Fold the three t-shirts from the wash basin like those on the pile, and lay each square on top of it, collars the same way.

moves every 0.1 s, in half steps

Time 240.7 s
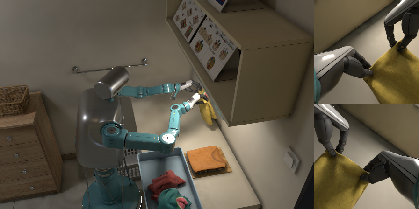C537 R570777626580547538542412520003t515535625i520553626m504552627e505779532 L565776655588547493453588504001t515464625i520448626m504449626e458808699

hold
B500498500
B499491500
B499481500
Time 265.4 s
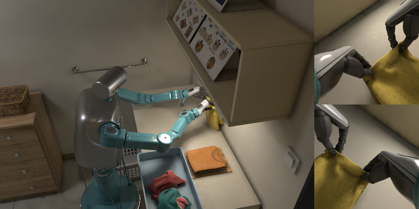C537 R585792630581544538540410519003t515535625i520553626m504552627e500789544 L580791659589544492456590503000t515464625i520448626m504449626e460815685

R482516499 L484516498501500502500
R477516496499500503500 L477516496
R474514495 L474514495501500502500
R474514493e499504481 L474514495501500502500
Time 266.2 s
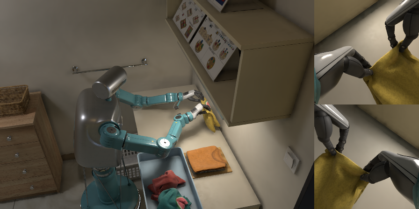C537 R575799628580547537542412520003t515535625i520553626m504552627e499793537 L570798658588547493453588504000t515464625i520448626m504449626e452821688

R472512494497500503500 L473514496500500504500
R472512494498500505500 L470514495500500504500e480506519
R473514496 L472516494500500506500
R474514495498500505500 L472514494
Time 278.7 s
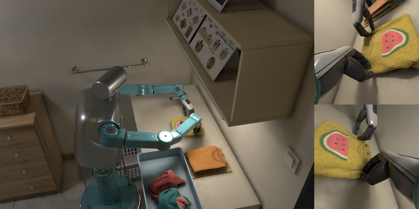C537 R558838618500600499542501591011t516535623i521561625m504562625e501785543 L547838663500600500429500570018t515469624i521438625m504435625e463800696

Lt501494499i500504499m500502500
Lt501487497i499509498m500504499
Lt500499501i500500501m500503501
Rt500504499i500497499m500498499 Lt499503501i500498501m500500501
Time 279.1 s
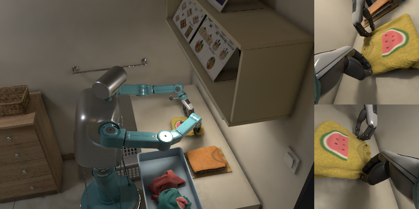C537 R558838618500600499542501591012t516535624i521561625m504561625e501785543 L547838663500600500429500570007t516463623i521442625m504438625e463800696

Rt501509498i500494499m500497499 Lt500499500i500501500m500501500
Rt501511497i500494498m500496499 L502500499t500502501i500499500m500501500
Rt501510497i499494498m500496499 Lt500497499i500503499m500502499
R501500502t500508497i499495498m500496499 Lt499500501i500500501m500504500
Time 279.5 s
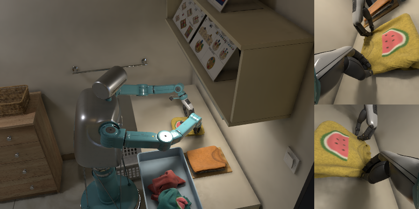C537 R558838618500600499542501591001t516542622i521557624m504558624e501785543 L548838663500600500429500570008t516464623i521442624m504439625e464800695

Rt500508497 Lt500498500i500501500m500501500
Ri500494498 Lt500502501i500498501
Rt501508497 Lt500499500i500501500m500501500
Ri500493498m500497499 Lt501494498i500505499m500503499
Rt501509497 Lt500501500i501500500m500499500
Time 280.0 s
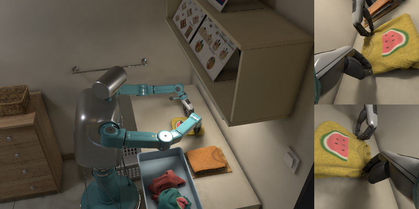C537 R558838618500600499542501591000t516542622i521557624m504557624e501785544 L548838663500600500429500570005t515462624i521444625m504442625e464800695

Lt500496499i500503499m500501500
Lt499503502i500499501m500500501
R501500502 L501500497t499499501i500503500m500504500
Ri500492497m501497499 Lt500499501i500503501m500504500
Lt500496500i500504500m500505500
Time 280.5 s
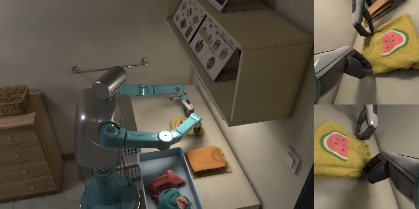C537 R558838618500600499542501591000t516542622i521557624m504556624e501785544 L548838663500600500429500570001t515461624i521446625m504444625e464800695

Lt500495500i500504500m500505500
Lt500495500i500505499m500505500
Rt500510497 Lt500495500i500505499m500505500
Lt500494500i500505499m500505500
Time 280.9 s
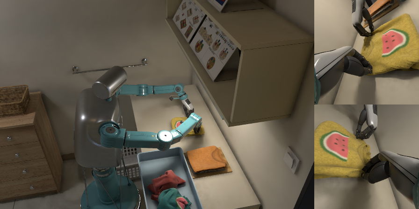C537 R558838618500600499542501591000t516542623i522557624m505556624e501785544 L548838663500600500429500570000t515459625i522449626m504450625e464800695

Lt501495498i499504499m500501499
Rt500510496m500497499 Lt501488496i499509497m500503498
Rm500496499 Lt502480493i498514495m501507497
Lt502479493i498514494
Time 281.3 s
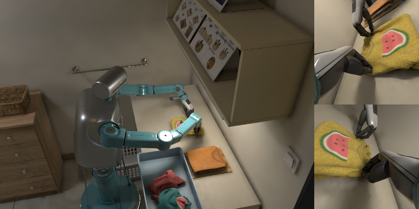C537 R558838618500600499542501591000t516542623i522557624m505556625e501785544 L548838663500600500429500570000t514457625i522451625m504452625e464800695

Ri499491497
Rt500511496 Lm500507497
hold
hold
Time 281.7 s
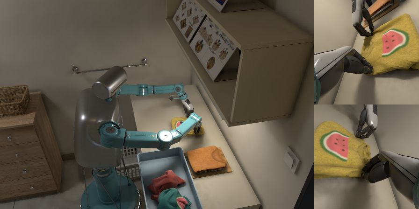C537 R558838618500600499542501591000t516542623i522557625m504555625e501785544 L548838663500600500429500570000t514457625i523453624m504453626e464800695

R499490498e502488495 L498490501
R497478499 L496478500t503479493
R497472497 L493470499
R494474496 L492470497
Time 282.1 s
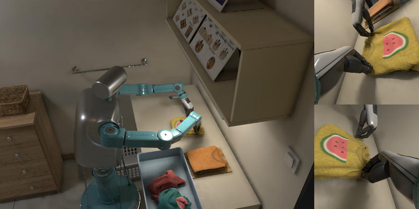C537 R558834618500600499542501591000t516542623i522557625m504555625e502782543 L547835663500600500429500570000t514457625i523453624m503454626e463799696

R490474497500504500500 L490472497500496500500
R486474497500508500500 L485472495500492500500
R484472498502510499500 L481474497500490500500t502500499i498497501m501496500
R483472496502512499500 L483474496500488500500
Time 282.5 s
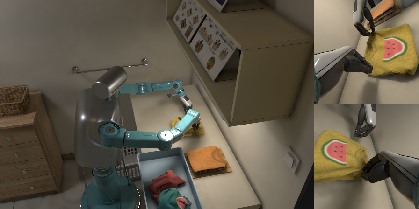C537 R555829618500600500545500589000t516542623i522557625m504555625e502780538 L545829662500600500426500568000t514457625i523453624m503453626e462798699

R483474496500512500500 L485474495500488500500e489492520
R484476498500510500500 L486476497500490500500
R489486500501506502500 L490484497t501491497i499506498m500502499
L495494498500498500500t502490496i499507497m500503498
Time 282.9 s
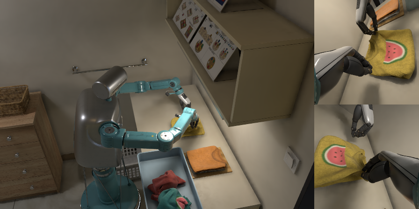C537 R552824617500600500552500585000t516542623i522557625m504555625e503777534 L541824661500600500421500562000t514458625i521449626m504450625e460797702

Lt502490497i499506498
R500500500 Lt502492498m500502499
Lt502489496i499507497m500502499
Lt502494498i499505498m500501499
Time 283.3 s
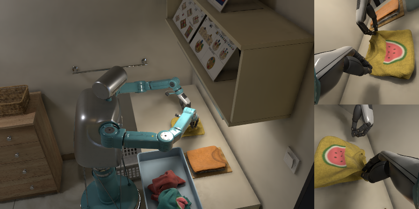C537 R552824617500600501552500585000t516542623i522557625m504555625e503777534 L541824661500600501421500562000t514457625i521450626m504450625e460797702

Lt502495498i500503498m501501499
Lt502491497i499506498m501502499
Lt503488496i499508497m501503499
Lt503486495i499510496m500504498
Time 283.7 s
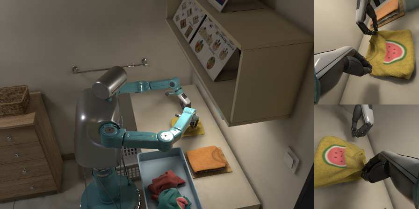C537 R552824617500600501552500585000t516542623i522557625m504555625e503777534 L541824661500600501421500562000t514456624i521449626m504450625e460797702

Lt502490497i499507497m500503499
Lt502491497
Li499507497
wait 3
Lm500503498
hold
hold
Lt502490496
hold
Lt502489496
Lt503488496i498509497m501504499
hold
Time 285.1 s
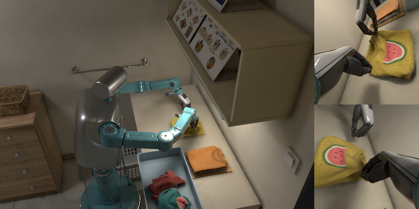C537 R552824617500600501552500585000t516542623i522557625m504555625e503777534 L541824661500600500421500562000t514455624i522449626m504450625e460797702

Lt502490497i499508497m500503499
Lt502496499i500504498m500501499
Lt502497499i500503499
Lt502495498i499504498
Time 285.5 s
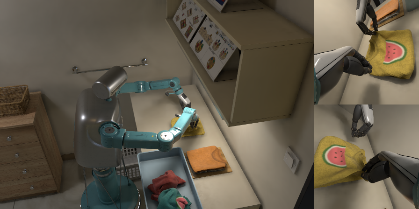C537 R552824617500600501552500585000t516542623i522557625m504555625e503777534 L541824661500600501421500562000t514457624i521448626m504450625e460797702

Lt502491497i499507498m500503499
Li499507497m500503498
Lt502490496i499508497
Lt502495498i500505498m500502499
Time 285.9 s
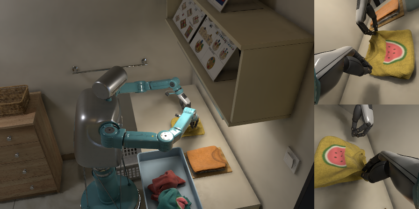C537 R552824617500600501552500585000t516542623i522557625m504555625e503777534 L541824661500600501421500562000t513457624i521451625m504450625e460797702

Lt502494498
Lt503493498i500503499
Lt502495499i499501500m500501500
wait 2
Lt502494498i500504498
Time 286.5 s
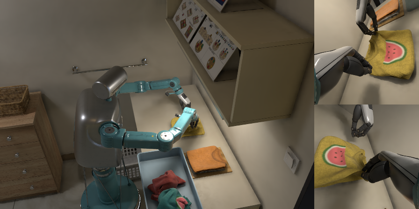C537 R552824617500600501552500585000t516542623i522557625m504555625e503777534 L541824661500600501421500562000t513457625i521449626m504450626e460797702

Li500504498
Lt502494498
Lt502490496i499507497m501503498
Lt503489496i499508497
Lt503489496
Lt503487495i499510496m500504497
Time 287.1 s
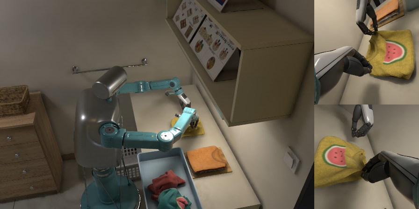C537 R552824617500600501552500585000t516542623i522557625m504555625e503777534 L541824661500600501421500562000t514455624i522450625m504450625e460797702

Lm500504498
Li498509496
hold
hold
hold
Li499510496
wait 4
L506510504494508496500t503490496i499507497m500503498
L510518509490518491500t502496498i499504498m500501499
